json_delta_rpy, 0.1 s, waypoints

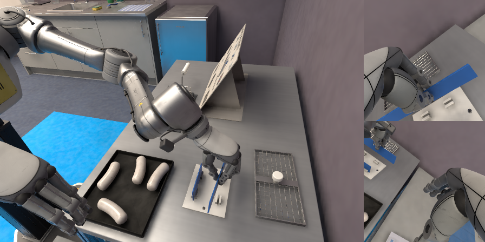R 584 -222 258, 0 0 -100, 100 0 0, 104, tips 9 -10 133, 25 112 135, 7 113 135, -11 113 131. L 837 11 108, 0 0 -100, -100 1 0, 0, tips 17 -41 134, 27 -54 136, 6 -56 134, -11 -47 60. Base. Camera 873 -338 583, -27 73 -63, 95 29 -7

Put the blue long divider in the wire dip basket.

{"right": {"position": {"x": 0.4, "y": 0.8, "z": 0.0}, "rotation": {"roll": -0.1, "pitch": -0.1, "yaw": 0.0}}, "left": {"position": {"x": 0.0, "y": 0.1, "z": -0.2}, "rotation": {"roll": -0.3, "pitch": 0.3, "yaw": 0.5}, "thumb": {"thumb_x": 2.9, "thumb_y": -26.3, "thumb_z": -11.6}, "index": {"index_x": -5.3, "index_y": 13.2, "index_z": -6.0}, "middle": {"middle_x": -0.3, "middle_y": 9.0, "middle_z": -4.6}, "ring": {"ring_x": -0.4, "ring_y": 0.6, "ring_z": 0.1}}, "base": {"forward": 0.5, "left": 0.5, "turn_left": 0.0}}
